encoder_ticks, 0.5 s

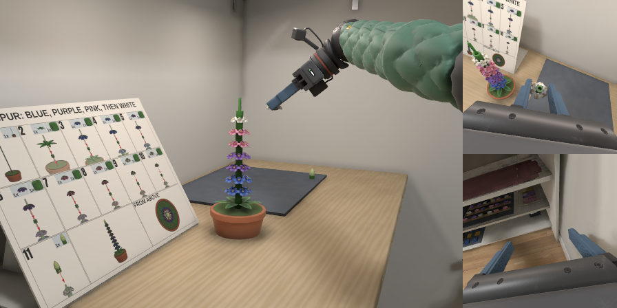R joints -35 -1 1 143 1 -50 -1, 454 -242 565, 84 0 -54, 0 -100 0, 110. L joints 98 49 -86 110 50 -84 -104, 876 251 1016, 74 19 -64, 26 -97 1, 32. Torso joints 480. Base. Camera 492 1173 1082, 46 -87 -18, -88 -47 1
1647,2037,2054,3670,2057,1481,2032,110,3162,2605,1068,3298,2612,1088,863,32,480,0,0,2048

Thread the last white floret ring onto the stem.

1648,2037,2054,3669,2057,1481,2032,110,3202,2702,1080,3340,2644,1032,853,28,480,0,0,2048
